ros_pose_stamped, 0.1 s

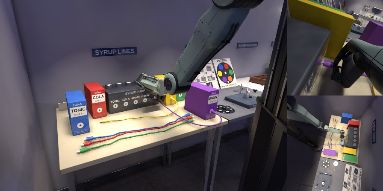R 397 -597 897, 11 -35 -93, -82 -56 11, 0, tips 19 44 129, 25 65 132, 9 54 76, -14 51 68. Base. Camera 193 595 1364, 24 -91 -33, -97 -25 -1
pose: {position: {x: 0.3973, y: -0.5968, z: 0.8968}, orientation: {x: 0.873, y: -0.451, z: 0.129, w: 0.132}}
gripper: {position: 0.0000}
thumb: {thumb_x: 0.0189, thumb_y: 0.0444, thumb_z: 0.1286}
index: {index_x: 0.0247, index_y: 0.0652, index_z: 0.1315}
middle: {middle_x: 0.0085, middle_y: 0.0537, middle_z: 0.0760}
ring: {ring_x: -0.0136, ring_y: 0.0514, ring_z: 0.0676}
base: {forward: 0.0000, left: 0.0000, turn_left: 0.000}

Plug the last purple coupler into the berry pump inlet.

pose: {position: {x: 0.4065, y: -0.6040, z: 0.9007}, orientation: {x: 0.874, y: -0.447, z: 0.134, w: 0.133}}
thumb: {thumb_x: 0.0253, thumb_y: 0.0643, thumb_z: 0.1167}
index: {index_x: 0.0290, index_y: 0.0454, index_z: 0.1181}
middle: {middle_x: 0.0085, middle_y: 0.0534, middle_z: 0.0762}
ring: {ring_x: -0.0135, ring_y: 0.0514, ring_z: 0.0675}
base: {forward: 0.0001, left: 0.0000, turn_left: 0.000}
